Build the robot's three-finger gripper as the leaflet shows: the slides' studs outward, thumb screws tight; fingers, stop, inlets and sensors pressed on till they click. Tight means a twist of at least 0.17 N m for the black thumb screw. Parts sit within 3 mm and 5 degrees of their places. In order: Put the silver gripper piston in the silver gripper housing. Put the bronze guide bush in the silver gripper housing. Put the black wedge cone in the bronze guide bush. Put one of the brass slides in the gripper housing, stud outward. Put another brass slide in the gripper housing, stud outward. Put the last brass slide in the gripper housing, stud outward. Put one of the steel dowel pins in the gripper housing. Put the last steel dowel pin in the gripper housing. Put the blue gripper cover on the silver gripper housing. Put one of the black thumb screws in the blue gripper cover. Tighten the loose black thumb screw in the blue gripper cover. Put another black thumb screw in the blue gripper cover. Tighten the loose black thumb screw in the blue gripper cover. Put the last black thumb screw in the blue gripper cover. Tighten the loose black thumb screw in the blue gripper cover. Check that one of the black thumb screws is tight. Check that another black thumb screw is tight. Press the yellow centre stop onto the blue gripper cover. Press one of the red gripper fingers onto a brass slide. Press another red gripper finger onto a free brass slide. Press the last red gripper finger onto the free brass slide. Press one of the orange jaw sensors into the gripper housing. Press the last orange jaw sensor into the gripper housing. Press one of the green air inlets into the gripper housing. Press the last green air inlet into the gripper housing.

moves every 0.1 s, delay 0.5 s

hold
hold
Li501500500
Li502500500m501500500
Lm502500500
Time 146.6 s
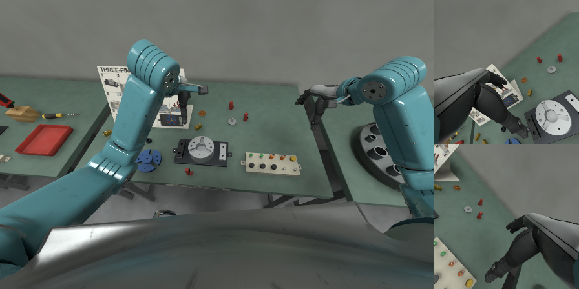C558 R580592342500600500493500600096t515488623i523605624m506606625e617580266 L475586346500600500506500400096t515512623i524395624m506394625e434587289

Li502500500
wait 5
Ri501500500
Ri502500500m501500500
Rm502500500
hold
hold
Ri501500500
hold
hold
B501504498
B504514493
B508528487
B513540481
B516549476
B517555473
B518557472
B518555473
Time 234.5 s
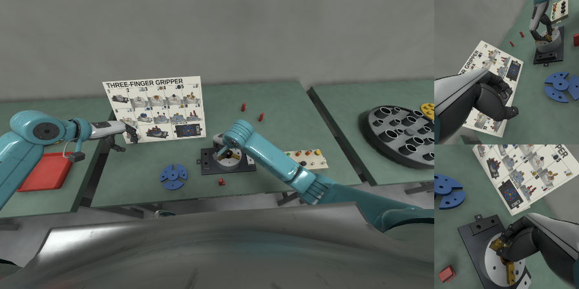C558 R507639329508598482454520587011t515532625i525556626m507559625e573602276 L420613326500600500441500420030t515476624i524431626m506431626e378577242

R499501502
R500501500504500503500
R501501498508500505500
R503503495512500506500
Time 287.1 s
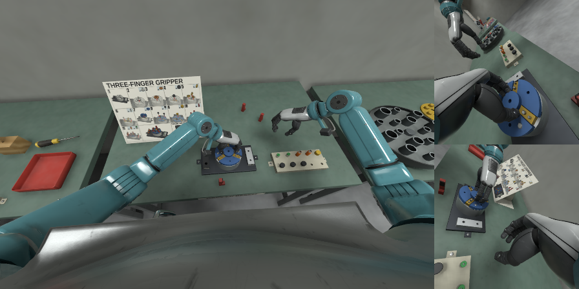C558 R571622345500600500417500555033t515523625i524571626m506571626e610588266 L515640333500600500403500478039t516481625i523427626m506426625e440595281

R498521496 L497484501500499500500t500505500i500495500m500494500
R497513503 L484480504500495500500t500506500i500493500m500493501
R498506503 L467480507500491500500t500495500i501505500m500503501
R498502501 L455482508500488500500t500494499i501506499m500510500e470503491
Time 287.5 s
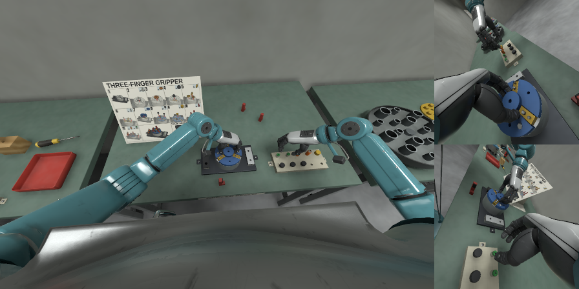C558 R576632325500600501412500547034t515522625i524571626m506571626e616587248 L515640333500600500403500477043t516483625i524425626m506425625e440595281

L450485508500487500500t500493500i500511500m500512500
L448487509499486500500t500495500i500506500m500506500
L448487510499485500500i500504500m500503500
L448487510500485500500t499496500
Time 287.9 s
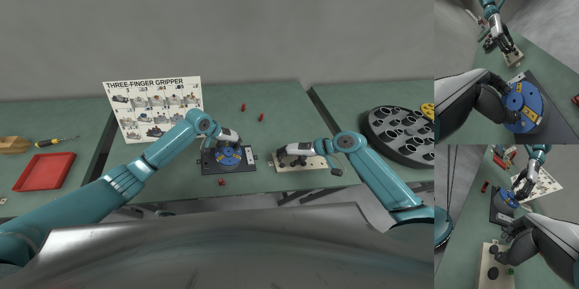C558 R576641320500600500410500544034t515522625i524571626m506571626e614589243 L512634334500600500403500475052t516487625i523420626m506420625e437594282

L448487510500486501500t500498499i500502499m500502499
L449488509500486501500t500494499i500503499m500503499
L454489508500487500500t500499500i500499500m500499500
L464491507500490500500m500499500
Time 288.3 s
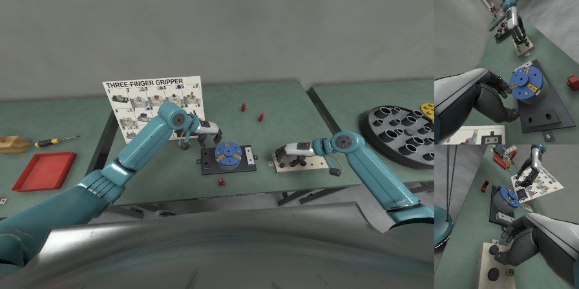C558 R576641321500600500410500544034t515522625i524571626m506571626e614589244 L492628338500600500410500457036t516480624i524429626m506430626e423595278

L476494505500494500500
L488498502500497500500
hold
hold
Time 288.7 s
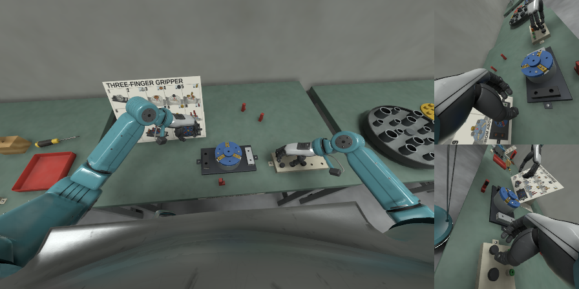C558 R576641321500600500410500544034t515522625i524571626m506571626e614589244 L470622342500600500421500439029t515476624i524432625m506432625e410593273

hold
R501506500
R501512500
R500516499
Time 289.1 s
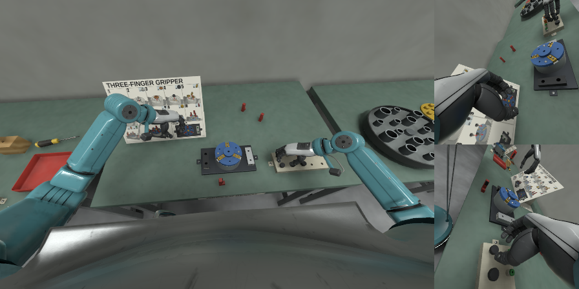C558 R576641321500600500410500544034t515522625i524571626m506571626e614589244 L459619344501600500428500431030t515476624i524431625m506431625e405591270

R500516499
R501515500
R501512500
R500506500
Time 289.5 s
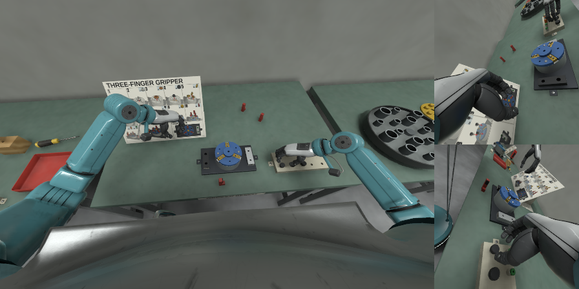C558 R576643321500600500410500544034t515522625i524571626m506571626e614589244 L459619344500600500428500431030t515476624i524430625m506431625e405592270

R500502500
hold
Rt500507500i499494500m500494500
hold
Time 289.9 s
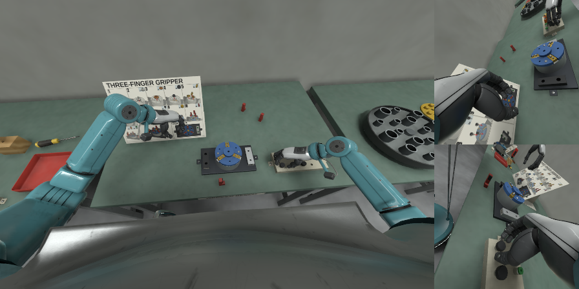C558 R576649321500600500410500544034t515522625i524571626m506571626e612591244 L459619344500600500428500431030t515476624i524430625m506431625e405592270

Rt500507500i500494500m500494500
Rt500506500i500494500m500494500
Rt500505500i500494500m500494500
Rt500505500i500494500m500494500
Rt500502499i500497499m500499499
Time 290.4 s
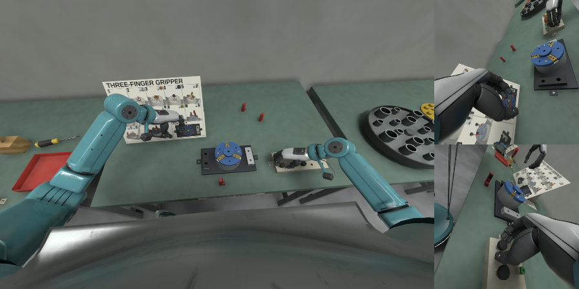C558 R576650321500600500410500544028t515525625i524568626m506568626e611592244 L459619344500600500428500431030t515476624i524430625m506431625e405592270

Rt501507497i499496498m500498498
Rt501513496i499494498m500496497
Rt502516495i499493497m500494497
R500499500m500494498
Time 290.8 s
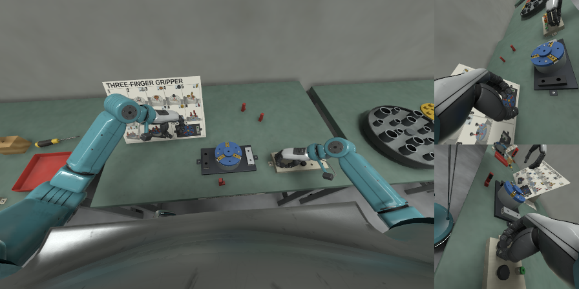C558 R576650321500600500410500544017t515530625i524563626m506562626e611592244 L459619344500600500428500431030t515476624i524430625m506431625e405592270

R500496500t502514496i498492498
R500493500i498492498
R500491500
R500490500
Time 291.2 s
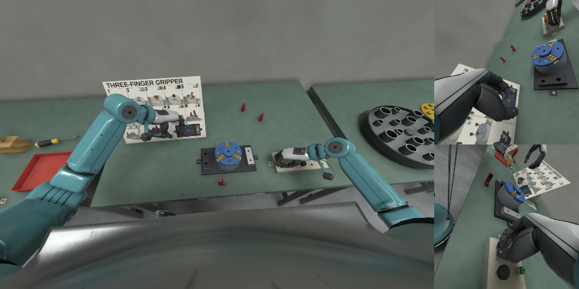C558 R576650321500600500410500544015t515532624i524562626m506561625e611592244 L459619344500600500428500431030t515476624i524430625m506431625e405592270

R500489500
R500491500
hold
hold
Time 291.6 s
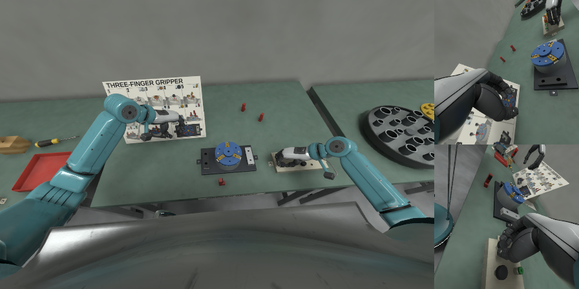C558 R576648321500600500410500544014t515532624i524562626m506561625e612591244 L459619344500600500428500431030t515476624i524430625m506431625e405592270

hold
R497499500500496500500
R492498500501493500500
R487496500502488500500
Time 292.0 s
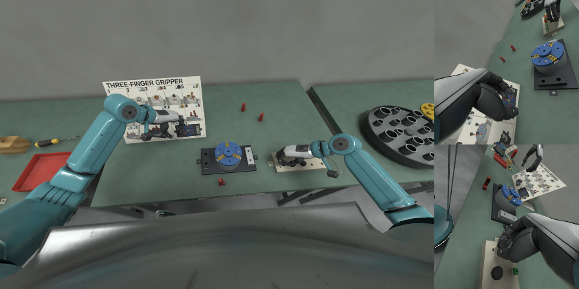C558 R576644321500600500410500544014t514532624i524562626m506561625e613590244 L459619344500600500428500431030t515476624i524430625m506431625e405592270

R482495499502484499500
R480494500502482499500
R479494500501481499500
R478493500501481499500
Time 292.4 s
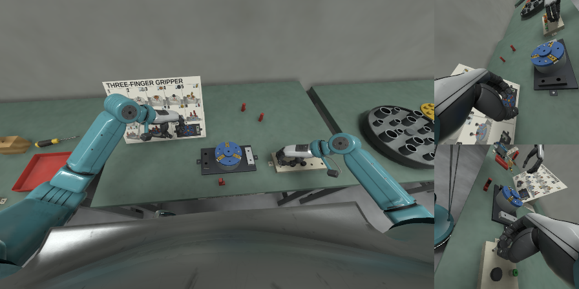C558 R575644321500600500409500541014t514532624i524562626m506561625e613590244 L459619344500600500428500431030t515476624i524430625m506431625e405592270

R478493499501481499500t503513496
R478493499502480499500
R479493500502480499500
R478493500501481499500
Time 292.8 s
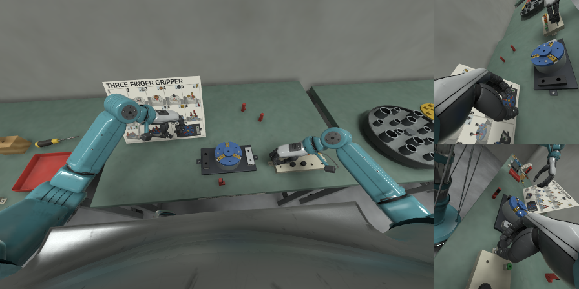C558 R568642321501600503402500519014t514532624i524562626m506561625e613590249 L459619344500600500428500431030t515476624i524430625m506431625e405592270

R478494499501481499500
R478494499502481499500
R478493500502481498500
R478493500501480498500
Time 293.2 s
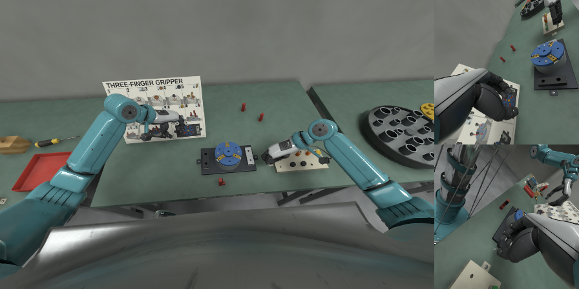C558 R559639321502600506401502490014t515532624i524562626m506560625e610590258 L459619344500600500428500431030t515476624i524430625m506431625e405592270

R478493500501480498500
R478493500501481498500
R479493500501481497500
R479494500502481497500
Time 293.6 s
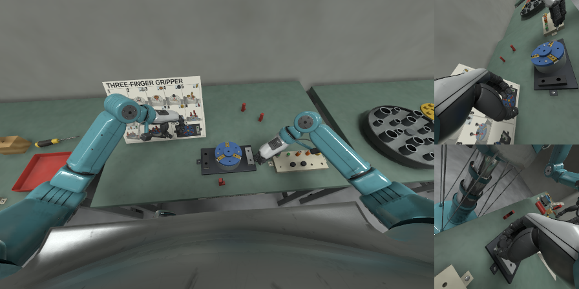C558 R550636321502600509407505463014t515532624i524562626m506560625e605591267 L459619344500600500428500431030t515476624i524430625m506431625e405592270

R478494500502481498500
R478493499501481498500e485489525
R478493499501481497500e487483528
R479494500501481496500e485484527
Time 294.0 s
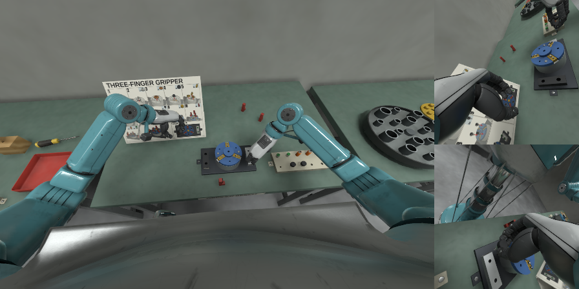C558 R540633321502599511422508438014t515532624i524562626m506560625e598591276 L459619344500600500428500431030t515476624i524430625m506431625e405592270

R479494500501481497500e482484526
R479493500502481497500e482481526
R478492499502481497500e480479525
R479493499501481497500e478480523
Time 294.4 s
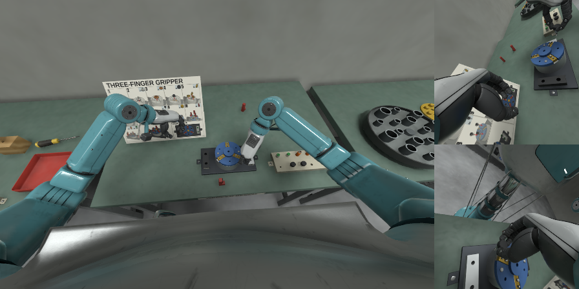C558 R531631321503599514443513419014t515532624i524562626m506560625e591590286 L459619344500600500428500431030t515476624i524430625m506431625e405592270

R481496499501483497500e478483519
R487505499500489498500e484489512
R494513500500495499500e491496504
R498512500500498500500
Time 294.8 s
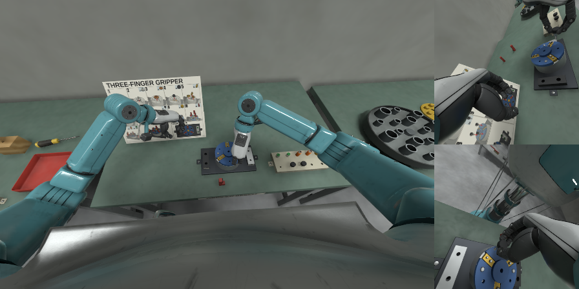C558 R522628321504598517468517407014t515532624i524562626m506560625e584582297 L459619344500600500428500431030t515476624i524430625m506431625e405592270

R499507499
R500503500
hold
hold
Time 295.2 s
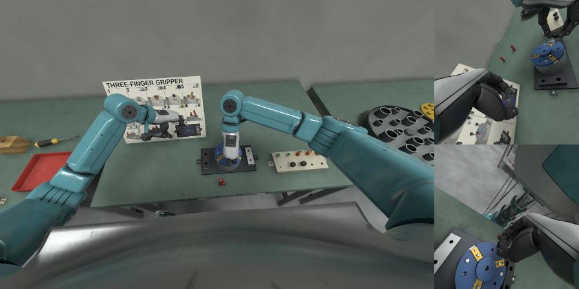C558 R516628321504598519489519402014t515532624i524562626m506560625e576575305 L459619344500600500428500431030t515476624i524430625m506431625e405592270

hold
R500502500500500499500
R500504501499500498500
R499504501
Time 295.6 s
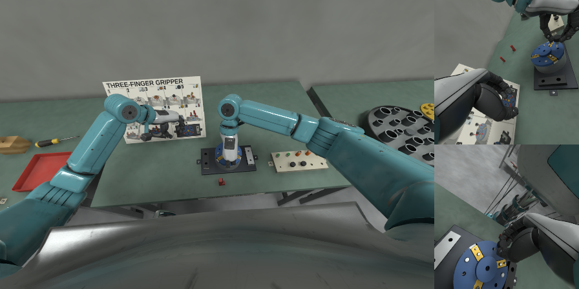C558 R515631321503598519490519402014t515532624i524562626m506560625e575576305 L459620344500600500428500431030t515476624i524430625m506431625e405592270

R499503500
R500502498
R500502497
R500501497
R499500497499500500500
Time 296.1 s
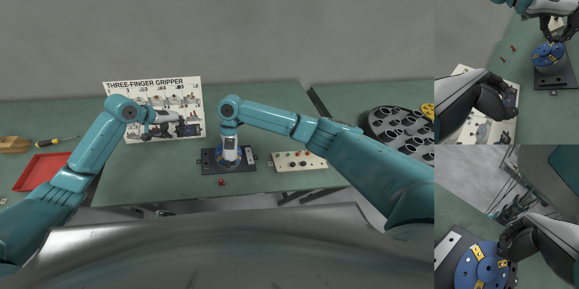C558 R515632321505598518490519402014t515532624i524562626m506560625e574576305 L459620344500600500428500431030t515476624i524430625m506431625e405592270

R500500501495500501500
R500501505491500501500
R500501508488500501500
R501501509489500501500i498491497m500495498
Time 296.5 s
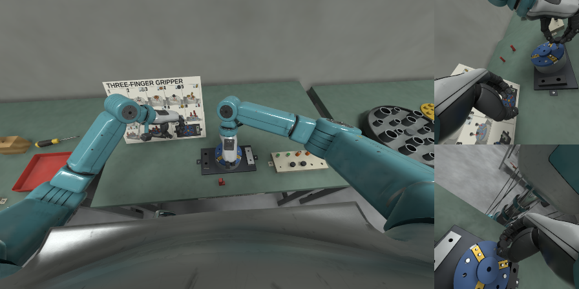C558 R515633321505598518490518402014t515532624i524562626m506560625e573576305 L459620344500600500428500431030t515476624i524430625m506431625e405592270

R501502506493500501500
R500503502
R500502501
hold
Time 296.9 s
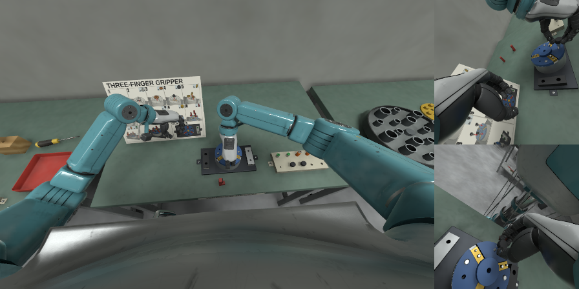C558 R515633321504599511490512401014t515532624i524562626m506560625e572576305 L459620344500600500428500431030t515476624i524430625m506431625e405592270

hold
hold
hold
R501502499500500501500t501514496i498490497m499495498
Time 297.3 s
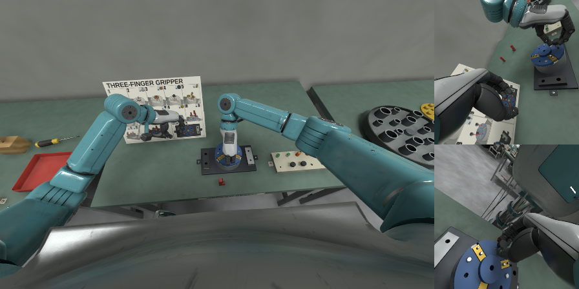C558 R515634323503600500490500401014t515532624i524562626m507560625e567576306 L459620344500600500428500431030t515476624i524430625m506431625e405592270

R502504499499500502500t502518494i498488496m499494497
R501505499499500502500
R500504500500504501500
R501503500500523500500t502519494m500493498
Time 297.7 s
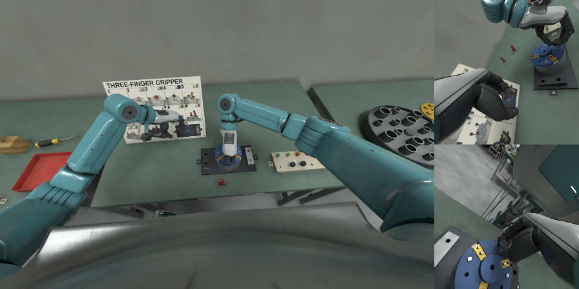C558 R515634323503600500490501401012t516534624i524561625m507559625e567576306 L459620344500600500428500431030t515476624i524430625m506431625e405592270

R501501500500544500500
R501501500500556500500
R501502500500558500500
R501502500500558500500e546511470
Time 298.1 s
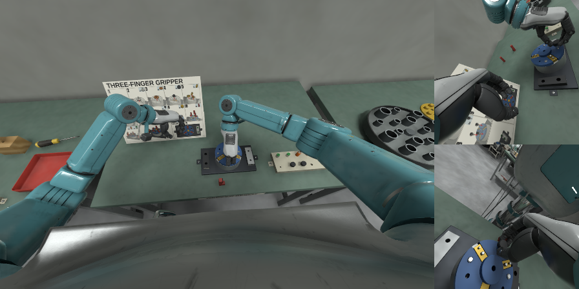C558 R515636322501600499490499401012t515533624i524561626m506559625e568577306 L459620344500600500428500431030t515476624i524430625m506431625e405592270

R501502500500558500500
R501502500500558500500
R500502500500558500500
R500502499500558500500 L500500501
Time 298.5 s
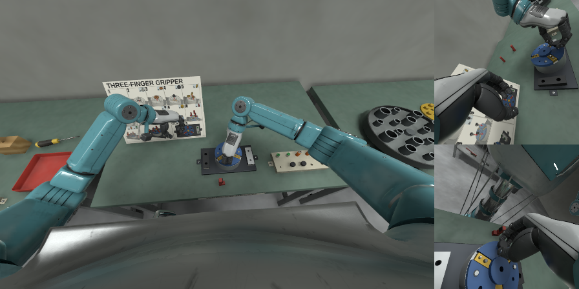C558 R515636323501600500441500419012t514533624i524561625m506559625e580581300 L459620344500600500428500431030t515476624i524430625m506431625e405592270

R500502499500558501500e500527461
R499502500501558501500
R499502500501558500500
R499502500500559500500t505520493
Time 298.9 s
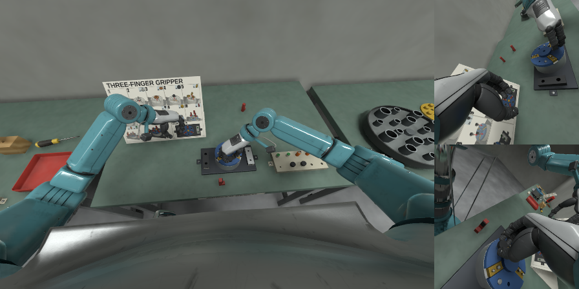C558 R516636323501600499401501489013t514533624i525561625m506560625e596585287 L459620344500600500428500431030t515476624i524430625m506431625e405592270

R499502501500559500500t504515495i498491497m500495498
R499502501500559499500t501505499i499497499m500498499
R499501501500551499500t500501500i500501500m500501500
R499501500501512499500t500499500i500502500m500502500e487503498
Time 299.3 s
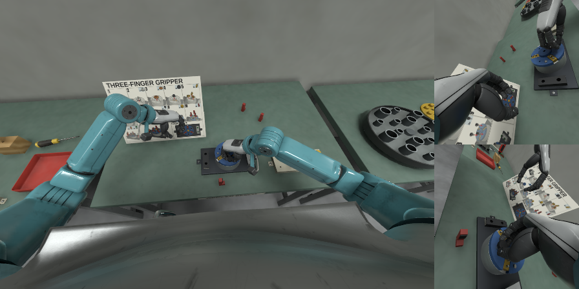C558 R516636322500600499425501566013t514532625i524561625m506559625e597595272 L459619344500600500428500431030t515476624i524430625m506431625e405592271

R499502500501470499500i500503500m500503500
R500501501500447500500t501499500i500503500m500503500
R500500500500443501500t501496499i500506500m500506500
R500499500500442501500t501496499
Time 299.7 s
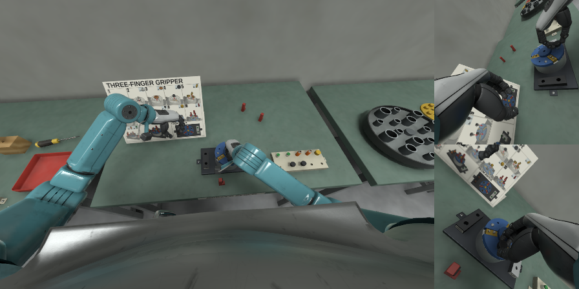C558 R516636322499600499499501600014t514531625i524560625m506559625e576607260 L459619344500600500428500431030t515476624i524430625m506431625e405591271

R500499500500442501500i500503500
R501499501499442501500t501499500
R501500501499442501500t501501500m501501500
R500499501499442501500
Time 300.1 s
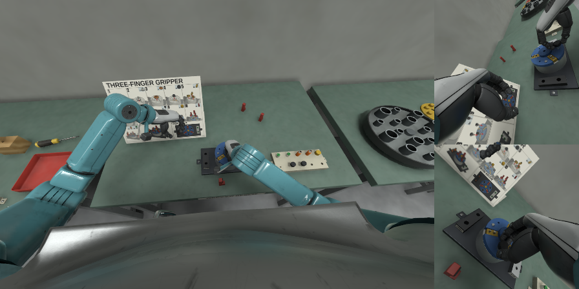C558 R516637322500600499478501598019t514529625i524563625m506562625e582605262 L459619344500600500428500431030t515476624i524430625m506431625e405591271

R499499501499443501500
R499499500499442501500
R499499500499442501500t500502500i499498500m500497500
R498499500499442501500t500504500i499495500m500495500
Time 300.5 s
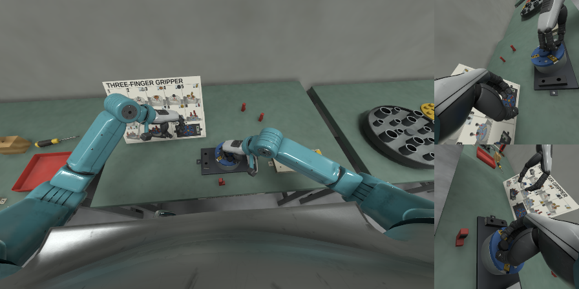C558 R516637322501600500413501549027t515525624i524567625m506567625e599592276 L459619344500600500428500431030t515476624i524430625m506431625e405591271

R498499500499441500500m500495500
R499499500500441500500t500504500i500496500m500496500
R500499500500449500500t499500500i500499500m500499500
R500499500500488499500t500506499i500497499m500497499
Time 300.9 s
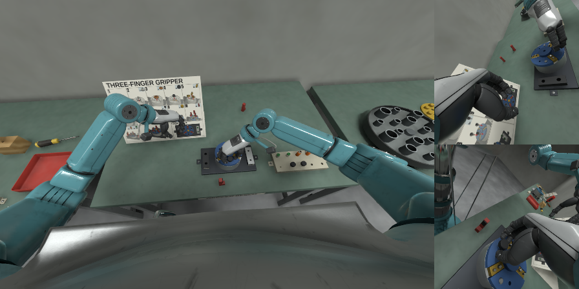C558 R516637322501600500405501469026t515526624i524567625m507568625e594583291 L459619344500600500428500431030t515476624i524430625m506431625e405591270

R500499500500531499500t501513496i499494498m499494497
R501500500500553500500i499493498
R501500500500558500500t502509497i499495498m500495498e547511475
R500500500499558500500t503509497i499494498m500495498
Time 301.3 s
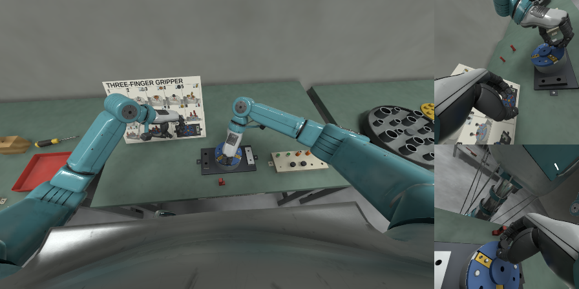C558 R516637322500600500460500408018t515530624i524564625m507563625e576578303 L459619344500600500428500431030t515476624i524430625m506431625e405591270

R500500500499558500500t503510497
R500500500500558500500t503512496i499493498m500494497
R500499500501558500500t502513496
R500499499501557501500t502515496i498491498m500493498
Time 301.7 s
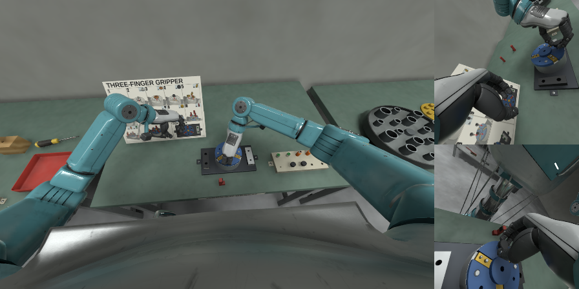C558 R516636322500600500441500419015t514533623i524563625m506562625e580580300 L459619344500600500428500431030t515476624i524430625m506431625e405591270

R499500499500556501500e501525464
R499500500500556501500
R499500500501557500500t503513496i499493498m499494498
R499500501501558500500t503511497i499495498m499496498
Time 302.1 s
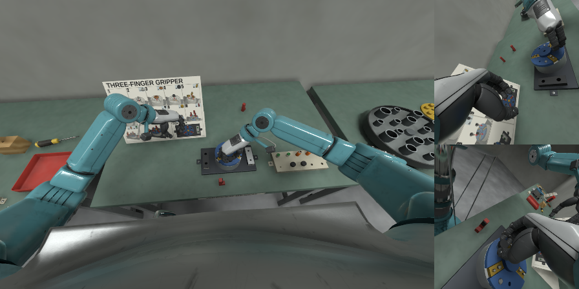C558 R516637322502600499401501489014t515532623i524562625m506561624e597583288 L459619344500600500428500431030t515476624i524430625m506431625e405591270

R500500501501556500500t503509498i499496499m500498499
R500500501501538499500t503507498i499497499
R499500501500516499500m500499500
Rt503507498i500497499m500499500
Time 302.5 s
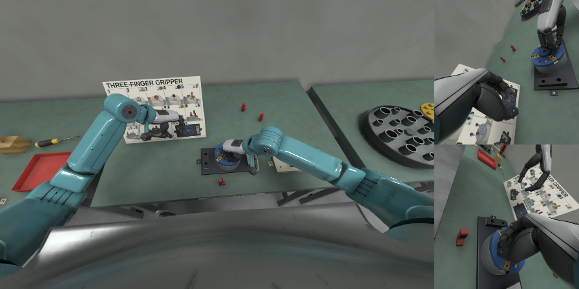C558 R516637322500600498424501565014t514532624i523561625m507560625e598593274 L459619344500600500428500431030t515476624i524430625m506431625e405592271

Rt503507498
Rt503508498
R499500501500510499500t501505499i499499500
R499500501500532499500t500501500i499500500m500499500
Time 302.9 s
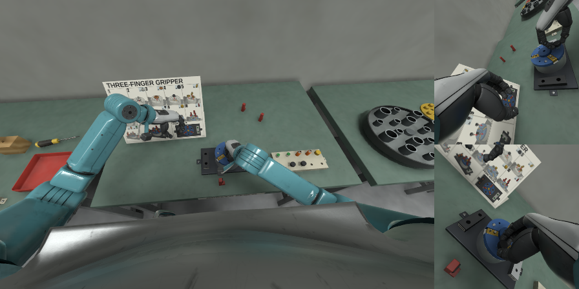C558 R516636322499600499486500599015t514531624i523562625m506560625e583605263 L459619344500600500428500431030t515476624i524430625m506431625e405592271

R499500501500528500500t500499500i500501500m500501500
R498500500500492500500t501499500i500502500m500502500e509497504
R499501500500458499500t501498500i500503500m500503500
R501501500500444500500t501498500i500503500m500503500
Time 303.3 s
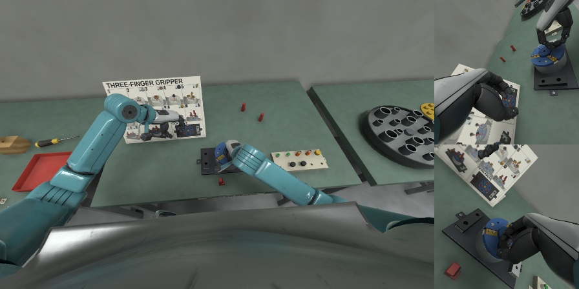C558 R516636322499600499489501599015t515530624i524561625m506560625e581605263 L459619344500600500428500431030t515476624i524430625m506431625e405592271

R500500500500442500500t500498500i500503500m500503500
R499499499499441501500m500504500
R499500499499441501500t501500500i500502500
R501500500499442501500
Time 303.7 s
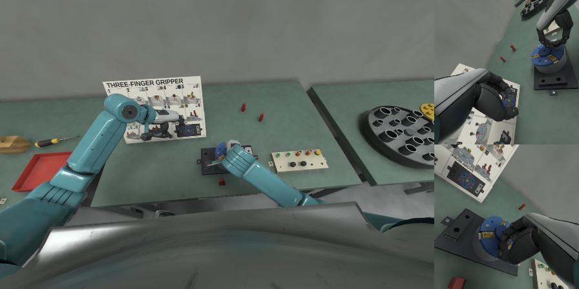C558 R516636322499600500510501600019t514528624i524562625m506561625e575607261 L459620344500600500428500431030t515476624i524430625m506431625e405592271

R501499501499442501500m500501500
R500499501499442501500
R499499501499442501500
R499499501499442501500
